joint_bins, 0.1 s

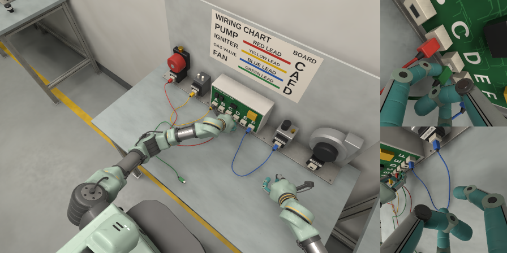R joints 88 50 -94 114 74 -50 -131, 585 -127 1008, 56 48 -67, -51 -43 -74, 35, tips 0 28 103, 22 12 147, -21 12 147. L joints 53 23 -45 85 44 -88 -110, 722 187 921, 74 4 -67, 67 6 74, 21, tips 0 -28 101, 12 -4 144, -14 -5 145. Torso joints 376. Base. Camera 155 -128 1896, 35 39 -85, 71 -71 -3

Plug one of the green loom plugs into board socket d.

128 128 128 128 128 128 128 64 128 128 128 128 128 128 128 128 128 128 128 128 128 128 128 128 11 128 128 128 128 128 128 128 128 128 128 128 128 128
